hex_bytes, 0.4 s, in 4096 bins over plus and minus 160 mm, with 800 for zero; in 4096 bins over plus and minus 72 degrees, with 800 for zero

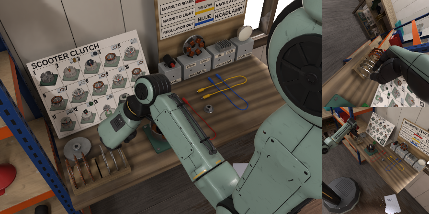R -161 698 528, -7 90 42, -86 15 -48, 1, tips 19 42 149, 21 70 150, 8 53 90, -14 49 79. Camera 856, -4 72 69, 100 6 0

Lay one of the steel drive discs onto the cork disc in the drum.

83187092674D8428ACFD8800800800800800800800800800800800800
